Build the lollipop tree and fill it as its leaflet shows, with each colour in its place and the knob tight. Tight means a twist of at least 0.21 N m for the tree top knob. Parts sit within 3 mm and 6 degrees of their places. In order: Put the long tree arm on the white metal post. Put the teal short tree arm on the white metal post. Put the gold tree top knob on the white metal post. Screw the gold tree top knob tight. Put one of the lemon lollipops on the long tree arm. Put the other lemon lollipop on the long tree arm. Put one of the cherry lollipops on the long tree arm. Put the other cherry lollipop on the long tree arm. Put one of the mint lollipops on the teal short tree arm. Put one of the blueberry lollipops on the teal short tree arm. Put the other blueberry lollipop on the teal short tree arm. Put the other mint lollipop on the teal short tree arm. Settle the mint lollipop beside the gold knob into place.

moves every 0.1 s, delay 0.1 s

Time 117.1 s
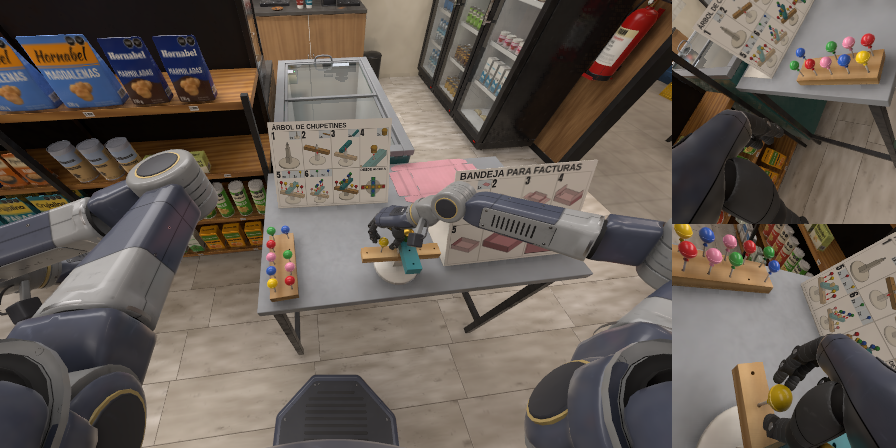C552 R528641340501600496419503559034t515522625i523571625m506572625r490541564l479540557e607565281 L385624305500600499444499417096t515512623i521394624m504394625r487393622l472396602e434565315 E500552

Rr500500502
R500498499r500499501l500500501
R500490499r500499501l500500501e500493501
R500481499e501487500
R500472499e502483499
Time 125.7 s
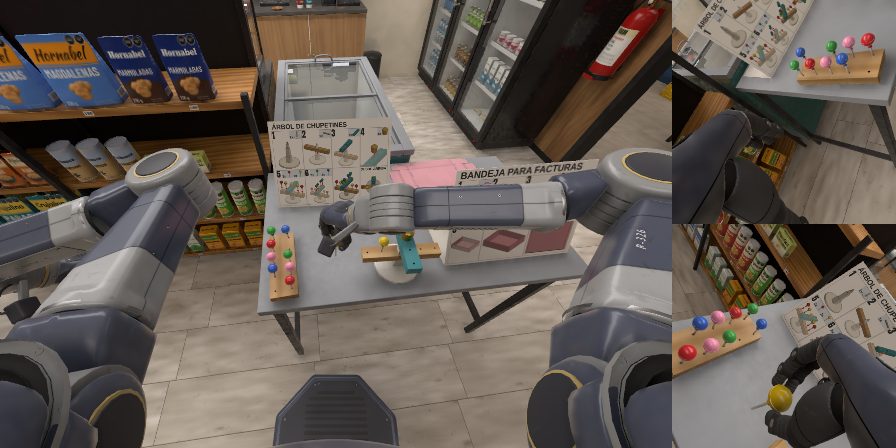C552 R500618328500600502443499582023t515527624i524566625m506566625r491541563l479539557e593555297 L385624305500600499444499417096t515512623i521394624m504394625r487393622l472396602e434564315 E500552

R548485510501509499500e533487469
R548486510501509500500e531489466
R548486511500509500500e528489465
R548486512500509500500e524489465
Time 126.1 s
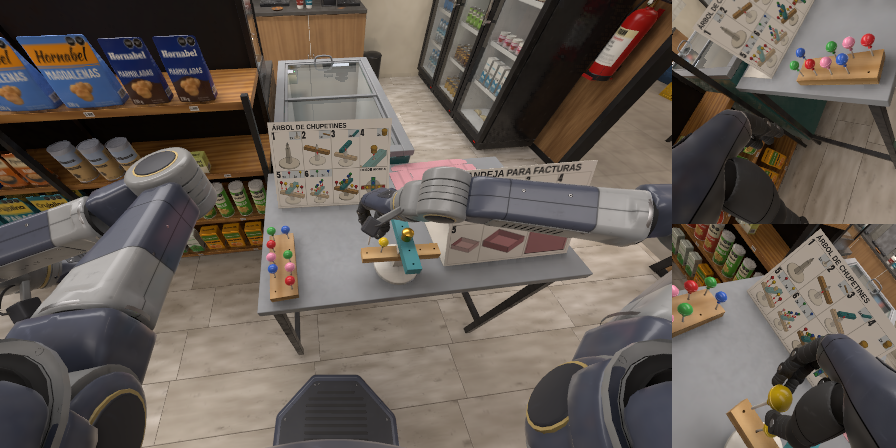C552 R521613333501600502454498589023t515528624i524566625m506566625r491541563l479539557e607550282 L385625305500600499444499417096t515512623i521394624m504394625r487393622l472396602e433564315 E500552

R548487512501510500500e519490466
R548489510501509499500
R547497509500506499500
R545508509500504500500
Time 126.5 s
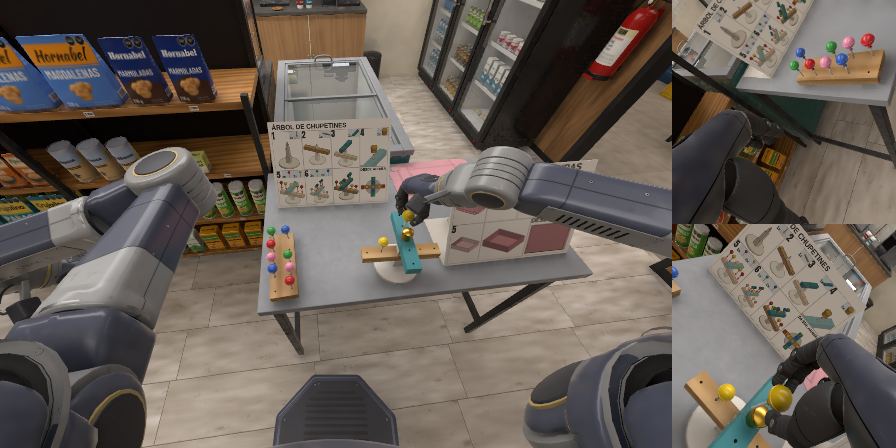C552 R539608338502600503465498594023t515528624i524566625m506566625r491541563l479539557e613547270 L385624305500600499444499417096t515512623i521394624m504394625r487393622l472396602e433564315 E500552

R536525507e509517481
R526538505e506521489
R519542503e503524495 Le500500500
R514539502e501524497 Le500500500
